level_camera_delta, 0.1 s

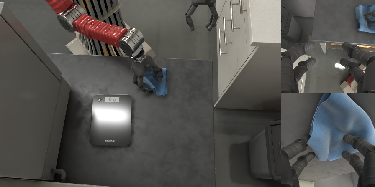R -8 1015 426, 28 91 -32, 76 -1 65, 58, tips 18 -38 147, 18 37 147, -18 35 148, -18 -35 147. L 198 890 618, -2 81 -59, -100 0 2, 50, tips 18 33 147, 18 -33 147, -18 -33 147, -18 33 147. Camera 1040, -5 94 35, 100 5 0

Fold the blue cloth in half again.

R497500497500500500524t500491499i500516498m500512499r500488500 L500500500500500500499t500500499i500500500m500500499r500501500
